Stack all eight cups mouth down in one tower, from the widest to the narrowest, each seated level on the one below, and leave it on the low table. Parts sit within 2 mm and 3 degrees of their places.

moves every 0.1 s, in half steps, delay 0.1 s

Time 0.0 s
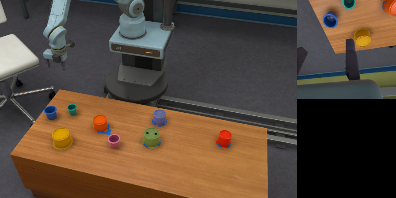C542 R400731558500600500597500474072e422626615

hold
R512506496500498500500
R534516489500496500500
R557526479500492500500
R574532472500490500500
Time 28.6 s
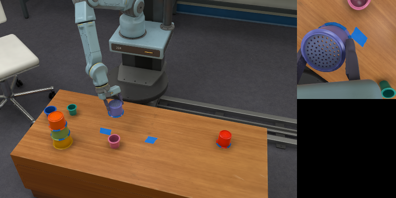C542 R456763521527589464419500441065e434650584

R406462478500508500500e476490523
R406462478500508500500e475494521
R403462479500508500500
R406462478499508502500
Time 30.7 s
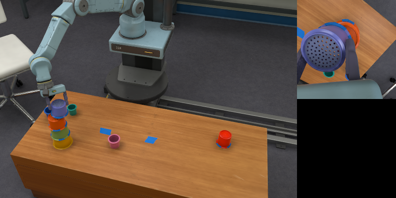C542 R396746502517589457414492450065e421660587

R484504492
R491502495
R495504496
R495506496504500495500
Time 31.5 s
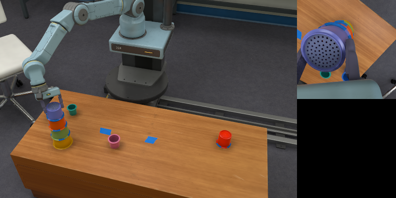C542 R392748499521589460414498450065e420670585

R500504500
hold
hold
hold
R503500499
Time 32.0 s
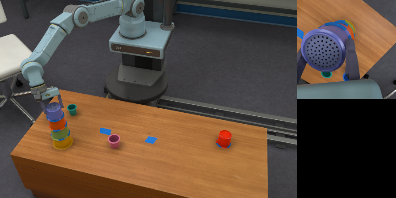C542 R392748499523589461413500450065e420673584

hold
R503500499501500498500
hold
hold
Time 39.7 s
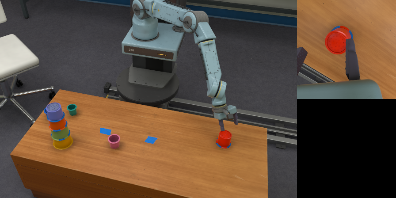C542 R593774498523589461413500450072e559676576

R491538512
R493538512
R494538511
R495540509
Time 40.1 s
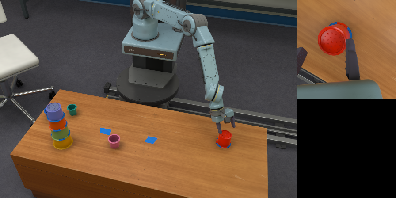C542 R592782501523589461413500450072e558679575

R498540499
R503538491
R505532491
R505522493
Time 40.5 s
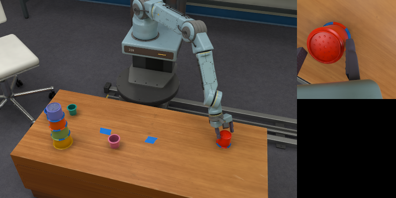C542 R592791500523589461413500450072e557686574

R503510497
R501504498
hold
hold
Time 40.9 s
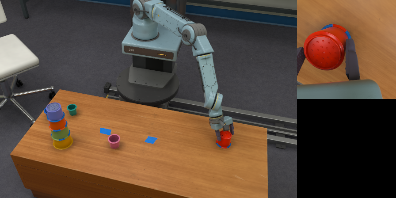C542 R592793499523589461413500450072e558690574

R500500500500500500486
hold
hold
hold
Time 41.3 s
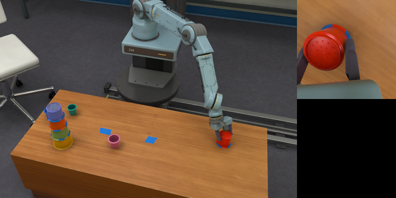C542 R592793499523589461413500450060e558690574

R500498500500500500497
hold
hold
hold
R497476501
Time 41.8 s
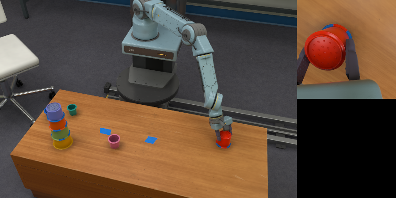C542 R592793499523589461413500450060e558690574

R487452500
R455446500
R422458503502502501500
R404462505
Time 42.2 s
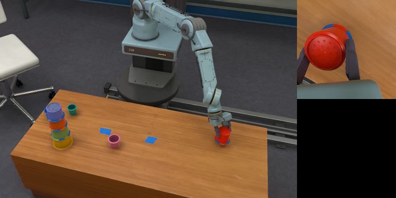C542 R588785499523589461413500450060e555681573

R400466505500504500500
R398470505
R395470506502504501500
R396470504502504501500
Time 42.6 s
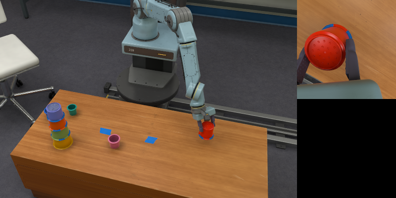C542 R566777500522589460412500452060e536666567

R398468505500504500500
R396468504500506500500
R398468505500506500500
R398470505500504500500
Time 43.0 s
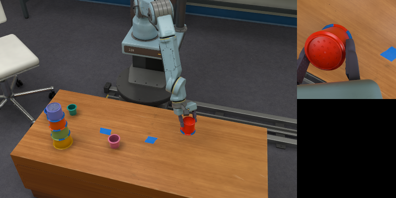C542 R544770501520589460411500455060e516656564

R398470505500504500500
R399470503502506501500
R399468503502506501500
R396468504500506500500
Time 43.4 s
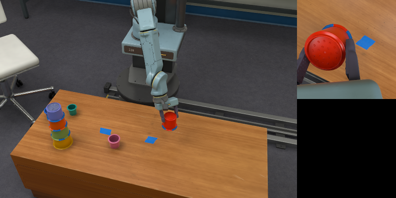C542 R521763502519589459409500459060e497649566

R395468506500506500500
R398470505500506500500
R399468503500506500500
R396468504500506500500e432482528
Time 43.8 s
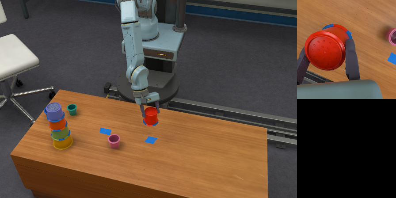C542 R499756503517589458407500463060e481643571

R398468505500504500500
R398470505500504500500
R398470505500506500500
R398468505500506500500
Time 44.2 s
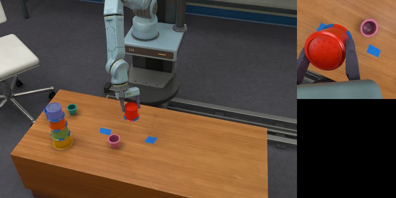C542 R476749504515589457406500466060e467640578

R398466505500506500500
R398468505
R396470504500504500500
R399470503500504500500
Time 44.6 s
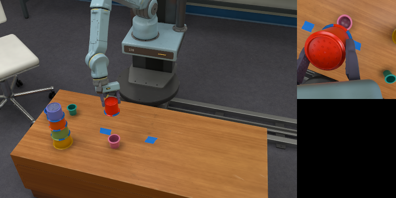C542 R454742505514589457405500469060e458638584

R399468503500504500500e457508524
R400470505500504500500
R404470505500504500500
R416472503
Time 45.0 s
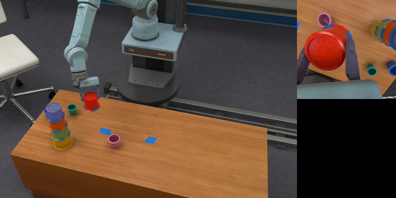C542 R431735506513589457404500472060e448639589

R428478503500502500500
R442484502
R461488501
R480494501
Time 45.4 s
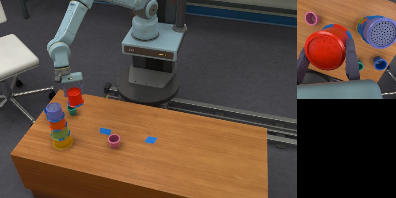C542 R415730506512589457403501474060e443643590

R493498502
hold
hold
hold
R477500494499500504500
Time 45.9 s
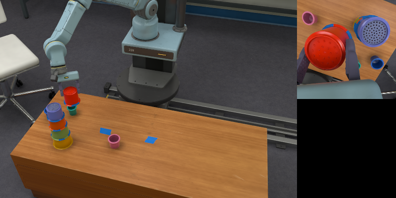C542 R412729507512589456403500474060e442643591

R454500487497500507500
R440502484498500510500
R436502483498500512500
R448504485497500509500
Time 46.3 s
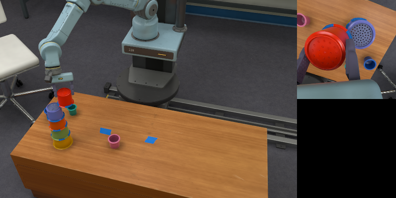C542 R404729504508589455404495474060e440648589

R461504490497500509500
R473502492497500507500
R483504494498500506500
R491504497
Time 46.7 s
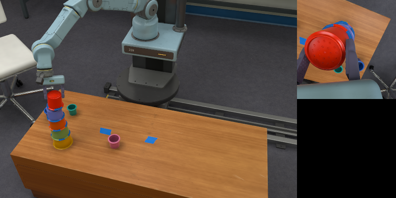C542 R395730502502589454404489474060e438654587

R494502498501500498500
R494506498503500493500
R492508499503500486500
R493508497504500484500
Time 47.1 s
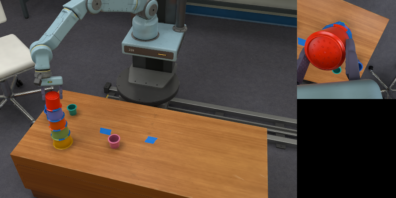C542 R393731501503589454404490474060e437657587

R494508498504500484500
hold
hold
hold
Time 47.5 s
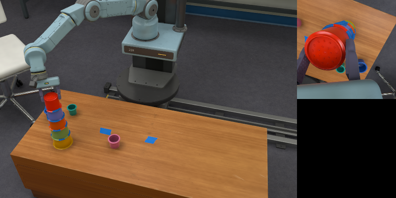C542 R392733501512589456404500474060e434665585

hold
hold
R499502502
hold
hold
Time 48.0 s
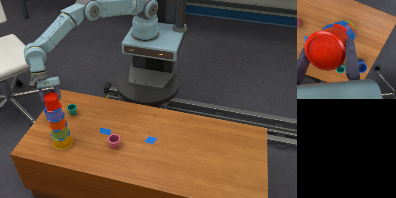C542 R392733501512589456404500474060e434665586

hold
R500500500500500500512
hold
hold
hold
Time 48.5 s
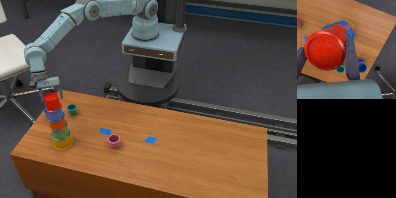C542 R392733501512589456404500474072e434665586

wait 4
R498500499
R496498500
R494480511
R492464522
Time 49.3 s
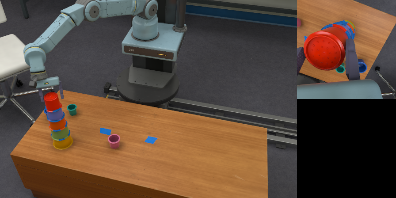C542 R391733501512589456404500474072e434665586

R485474541498500499500
R477504556494500498500
R471536562487500495500e453482564
R470562557479500494500
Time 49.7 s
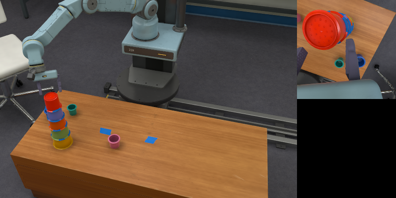C542 R388729509513588454404500474072e431657592

R470576557473500492500
R473572556469500491500
R471574555467500492500
R471574555467500492500
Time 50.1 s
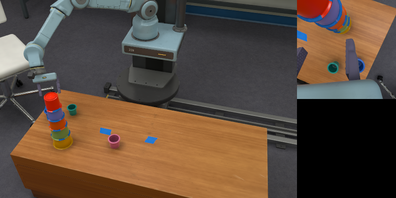C542 R382743522517577438403501474072e416662609

R471572555465500491500
R468572557463500491500
R468572557466500489500
R471570555467500490500
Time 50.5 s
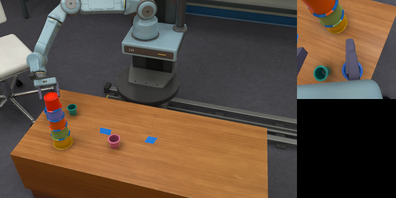C542 R375759534521557421403500474072e402683630

R473570556470500493500
R473568554474500495500
R476560547481500495500
R479552539487500495500
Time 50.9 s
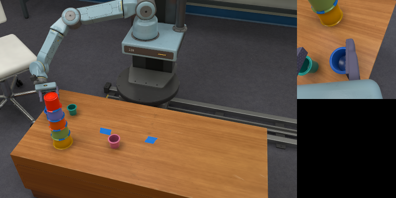C542 R369774546524537410403500474072e400708643

R485538529493500497500
R490530522496500499500
R494516511
hold
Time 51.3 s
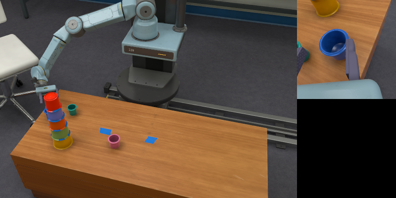C542 R365784553525529408403500474072e402720644

hold
hold
R500514494
R503528486
